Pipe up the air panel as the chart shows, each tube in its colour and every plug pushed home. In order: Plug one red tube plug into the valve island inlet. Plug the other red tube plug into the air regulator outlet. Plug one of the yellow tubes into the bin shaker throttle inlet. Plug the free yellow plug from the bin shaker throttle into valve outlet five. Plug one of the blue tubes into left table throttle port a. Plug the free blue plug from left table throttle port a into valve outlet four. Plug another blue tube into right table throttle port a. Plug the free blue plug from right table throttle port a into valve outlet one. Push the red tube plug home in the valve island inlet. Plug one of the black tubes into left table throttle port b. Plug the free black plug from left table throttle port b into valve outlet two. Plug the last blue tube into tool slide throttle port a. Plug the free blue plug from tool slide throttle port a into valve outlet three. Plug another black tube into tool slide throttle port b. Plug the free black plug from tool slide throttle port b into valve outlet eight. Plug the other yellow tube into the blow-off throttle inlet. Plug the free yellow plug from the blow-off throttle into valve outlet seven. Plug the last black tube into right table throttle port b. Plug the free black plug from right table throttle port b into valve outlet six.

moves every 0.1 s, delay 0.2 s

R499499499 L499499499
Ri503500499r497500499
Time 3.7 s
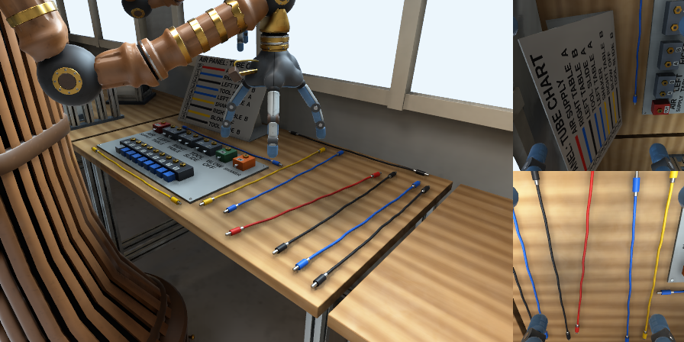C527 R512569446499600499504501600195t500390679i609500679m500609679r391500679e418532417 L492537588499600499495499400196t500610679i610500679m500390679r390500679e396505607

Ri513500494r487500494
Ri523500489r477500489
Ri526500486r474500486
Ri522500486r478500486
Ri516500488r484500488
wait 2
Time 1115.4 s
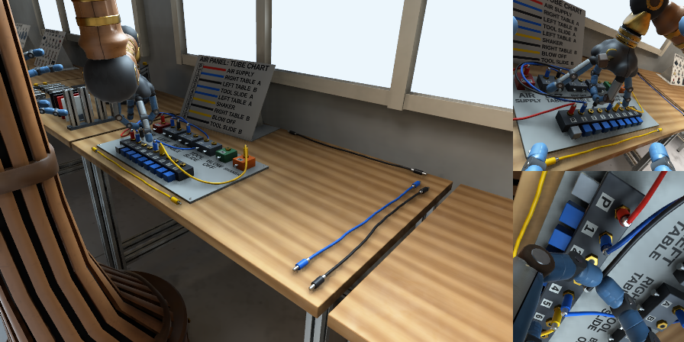C527 R403600541500600500586500551000t500492664i630500671m500510664r379500675e428537441 L337564543598498518504405468196t500610679i610500679m500391679r391500679e287495455

R501504500
R501503501
R502502500
R502502499
hold
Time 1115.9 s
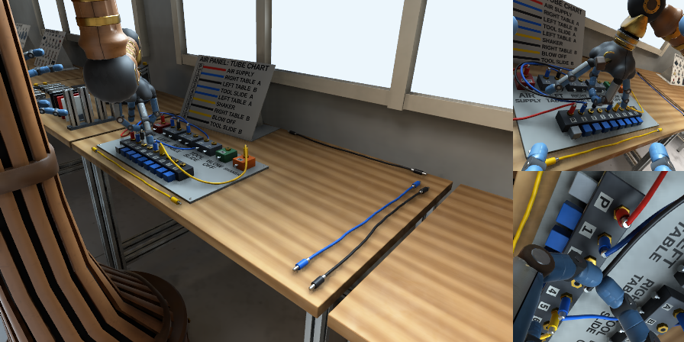C527 R404602541500600500586500551000t500492664i630500671m500510664r379500675e428537441 L337564543598498518504405468196t500610679i610500679m500391679r391500679e287495455

hold
hold
hold
R501500500
hold
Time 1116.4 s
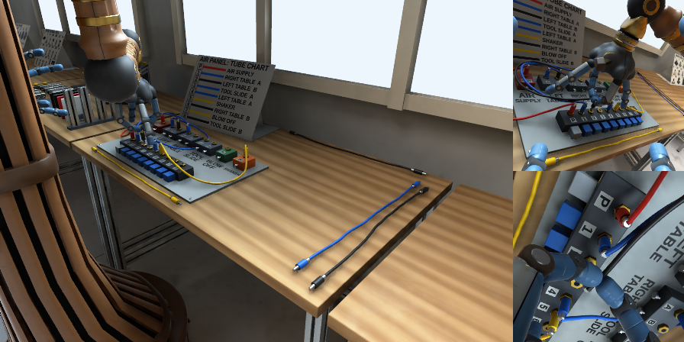C527 R404602541500600500586500551000t500492664i630500671m500510664r379500675e428537440 L337564543598498518504405468196t500610679i610500679m500391679r391500679e287495455

hold
hold
hold
hold
hold
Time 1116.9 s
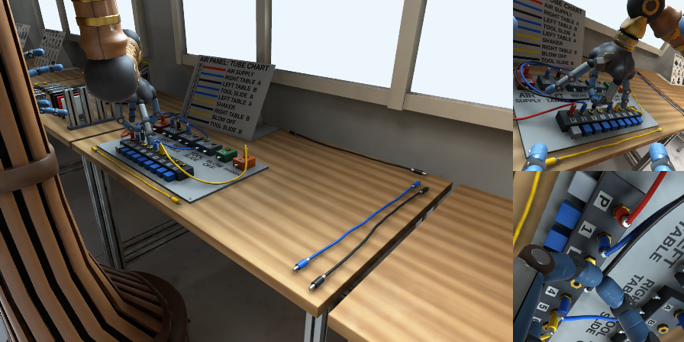C527 R404602541500600500586500551000t500492664i630500671m500510664r379500675e428537441 L337564543598498518504405468196t500610679i610500679m500391679r391500679e287495455

hold
hold
hold
hold
hold
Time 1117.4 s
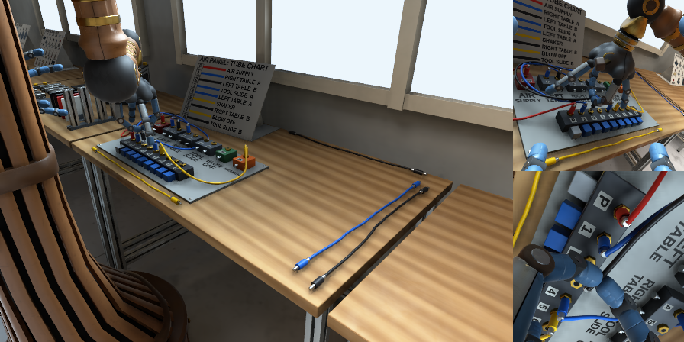C527 R404602541500600500586500551000t500492664i630500671m500510664r379500675e428537441 L337564543598498518504405468196t500610679i610500679m500391679r391500679e287495455

hold
hold
hold
hold
hold
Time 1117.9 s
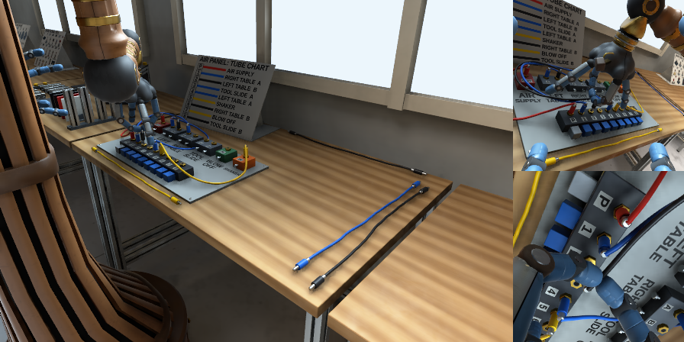C527 R404602541500600500586500551000t500492664i630500671m500510664r379500675e428537441 L337564543598498518504405468196t500610679i610500679m500391679r391500679e287495455

hold
hold
hold
hold
hold
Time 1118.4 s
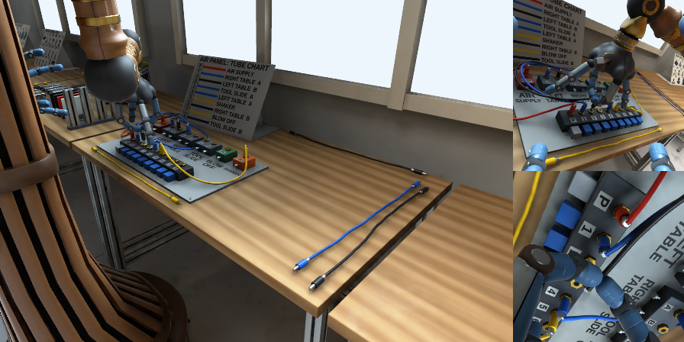C527 R404602541500600500586500551000t500492664i630500671m500510664r379500675e428537441 L337564543598498518504405468196t500610679i610500679m500391679r391500679e287495455

hold
hold
hold
hold
hold
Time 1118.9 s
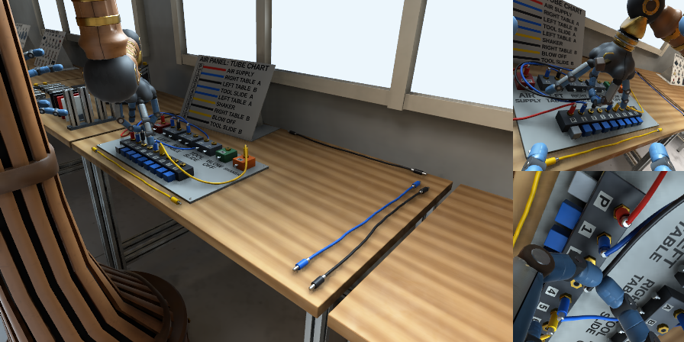C527 R404602541500600500586500551000t500492664i630500671m500510664r379500675e428537441 L337564543598498518504405468196t500610679i610500679m500391679r391500679e287495455

hold
hold
hold
hold
hold
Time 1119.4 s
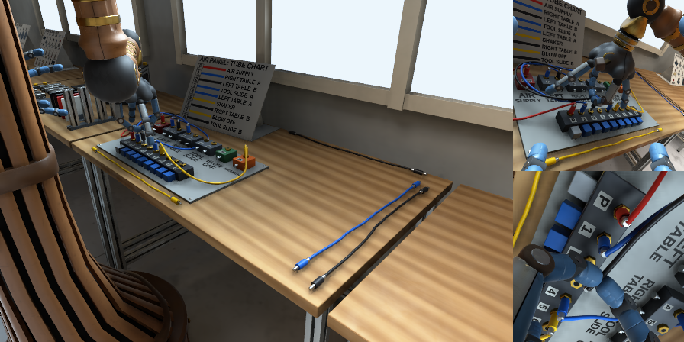C527 R404602541500600500586500551000t500492664i630500671m500510664r379500675e428537441 L337564543598498518504405468196t500610679i610500679m500391679r391500679e287495455

hold
hold
hold
hold
hold
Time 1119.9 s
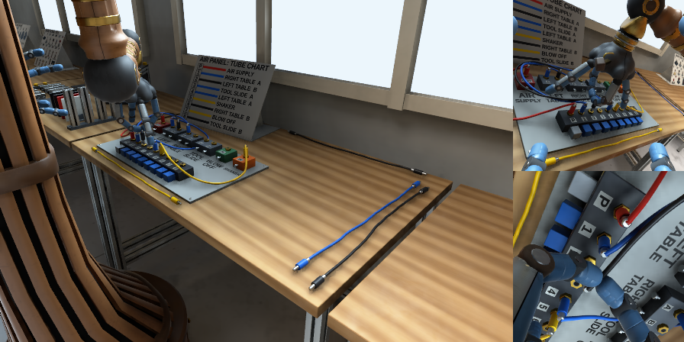C527 R404602541500600500586500551000t500492664i630500671m500510664r379500675e428537441 L337564543598498518504405468196t500610679i610500679m500391679r391500679e287495455

hold
hold
hold
hold
hold
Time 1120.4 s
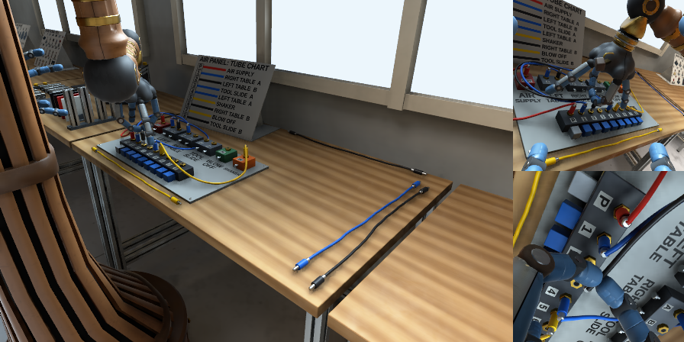C527 R404602541500600500586500551000t500492664i630500671m500510664r379500675e428537441 L337564543598498518504405468196t500610679i610500679m500391679r391500679e287495455

hold
hold
hold
hold
hold
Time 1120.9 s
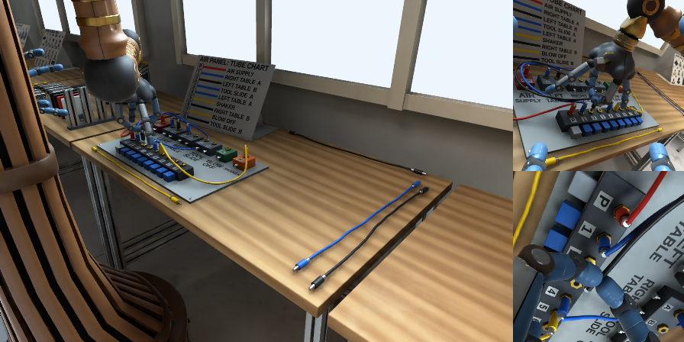C527 R404602541500600500586500551000t500492664i630500671m500510664r379500675e428537441 L337564543598498518504405468196t500610679i610500679m500391679r391500679e287495455

hold
hold
hold
hold
hold
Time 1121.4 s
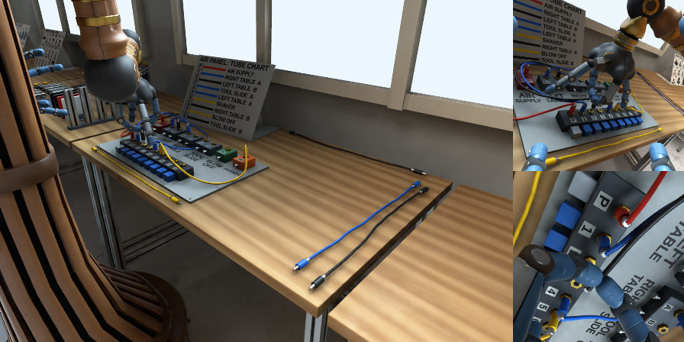C527 R404602541500600500586500551000t500492664i630500671m500510664r379500675e428537441 L337564543598498518504405468196t500610679i610500679m500391679r391500679e287495455

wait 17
R501499499
hold
R501500499
R500501499
hold
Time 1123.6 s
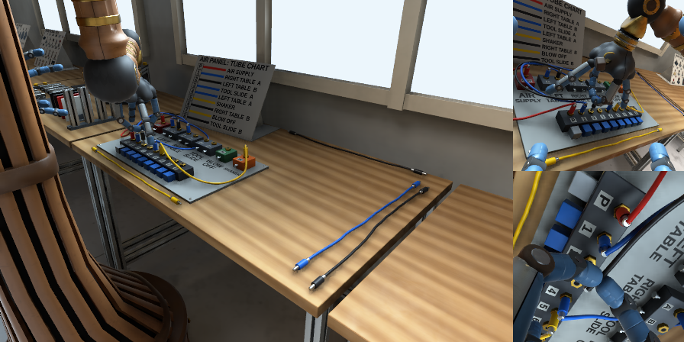C527 R404602541500600500586500551000t500492664i630500671m500510664r379500675e428537440 L337564543598498518504405468196t500610679i610500679m500391679r391500679e287495455

hold
hold
hold
hold
hold
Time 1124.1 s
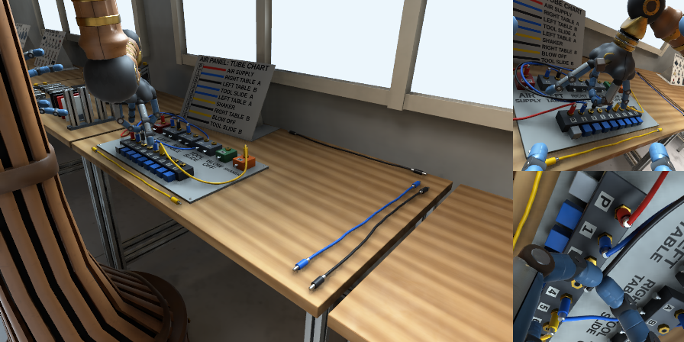C527 R404603541500600500586500551000t500492664i630500671m500510664r379500675e428537440 L337564543598498518504405468196t500610679i610500679m500391679r391500679e287495455

hold
hold
hold
hold
hold
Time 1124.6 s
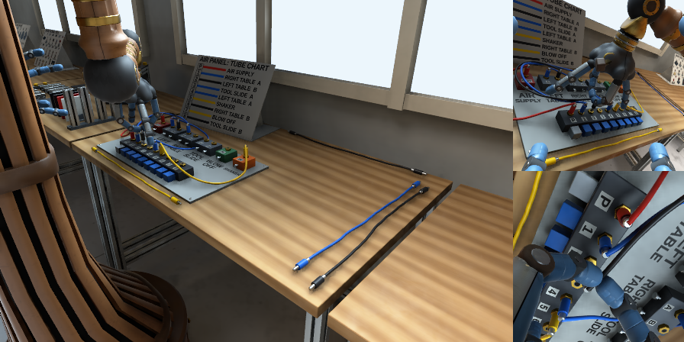C527 R404602541500600500586500551000t500492664i630500671m500510664r379500675e428537440 L337564543598498518504405468196t500610679i610500679m500391679r391500679e287495455

hold
hold
hold
hold
hold
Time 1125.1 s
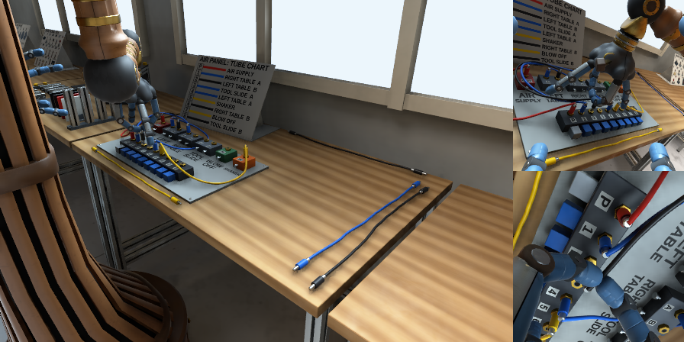C527 R404602541500600500586500551000t500492664i630500671m500510664r379500675e428537440 L337564543598498518504405468196t500610679i610500679m500391679r391500679e287495455

R501500499
hold
R500501500
R500502500
hold
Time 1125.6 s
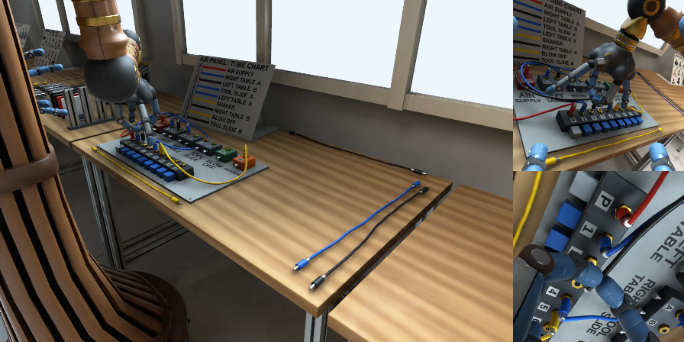C527 R404603541500600500586500551000t500492664i630500671m500510664r379500675e428537440 L337564543598498518504405468196t500610679i610500679m500391679r391500679e287495455

R501501499
R501502499
hold
R501502500
hold
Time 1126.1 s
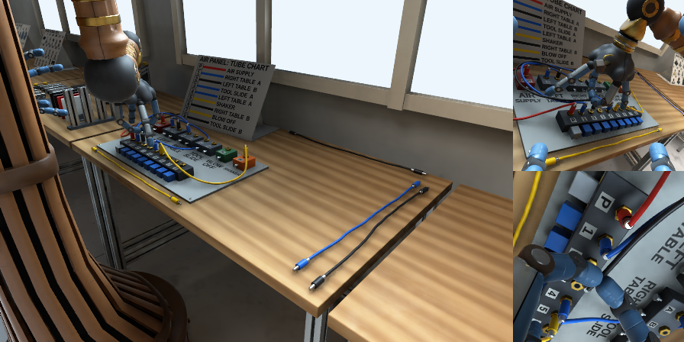C527 R404604541500600500586500551000t500492664i630500671m500510664r379500675e428537440 L337564543598498518504405468196t500610679i610500679m500391679r391500679e287495455

R500501499
R500500499
hold
hold
R501501499t500506495m500491493r499500499
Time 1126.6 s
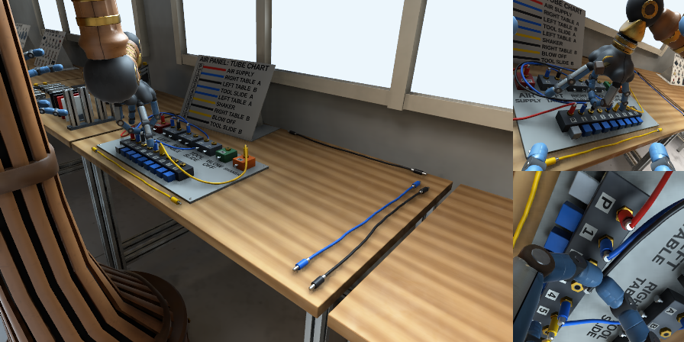C527 R404604541500600500586500551000t500492664i630500671m500510664r379500675e428537440 L337564543598498518504405468196t500610679i610500679m500391679r391500679e287495455

R501502499t500508493m500487490r499500500
R501502499t500509492i501500499m500486489r502500501
R502503499r504500502
R502503499
R501503499i502500499r503500501
R501504499r502500501
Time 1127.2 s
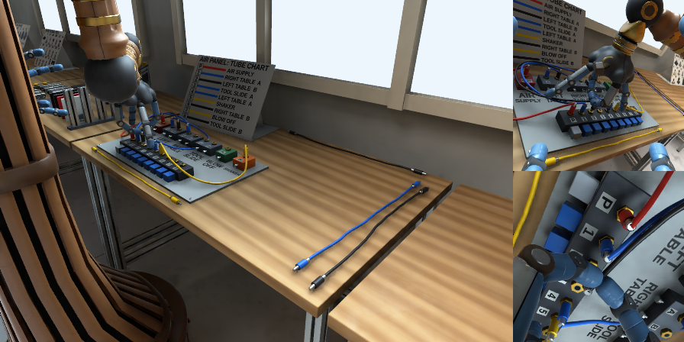C527 R404605540500600500586500551000t500492664i627500672m500509664r380500675e428537440 L337564543598498518504405468196t500610679i610500679m500391679r391500679e287495455

R502504498r502500501
R502504498
R501504499
R501503499t500509493
R501503499
